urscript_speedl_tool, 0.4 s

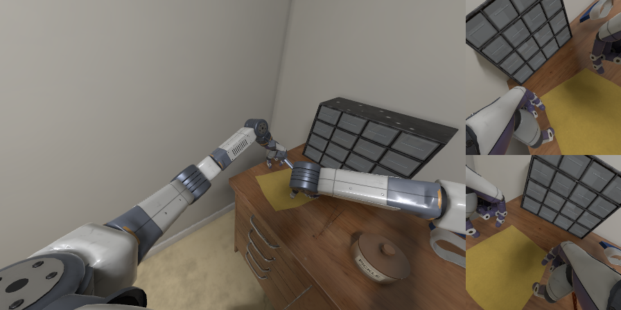R 251 480 379, -10 98 18, 87 0 49, 24, tips 15 20 124, 15 74 125, 6 43 74, -10 40 66, -22 39 59. L 199 479 541, 3 100 -8, -95 0 -30, 24, tips 15 -19 124, 15 -74 125, 6 -43 74, -10 -40 66, -21 -39 60. Base. Camera 1456, 0 61 79, 100 0 0

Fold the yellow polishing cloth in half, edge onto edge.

speedl(in_tool([-0.016, 0.014, 0.093, 0.00, 0.00, 0.00]), a=5) # right
rq_move(192) # right
set_thumb([0.000, 0.000, 0.000]) # right
set_index([0.000, 0.000, 0.000]) # right
set_middle([0.000, 0.000, 0.000]) # right
set_ring([0.000, 0.000, 0.000]) # right
set_little([0.000, 0.000, 0.000]) # right
speedl(in_tool([-0.006, -0.011, 0.095, 0.00, 0.00, 0.00]), a=5) # left
rq_move(191) # left
set_thumb([0.000, 0.000, 0.000]) # left
set_index([0.000, 0.000, 0.000]) # left
set_middle([0.000, 0.000, 0.000]) # left
set_ring([0.000, 0.000, 0.000]) # left
set_little([0.000, 0.000, 0.000]) # left
set_base([0.000, 0.000, 0.000])
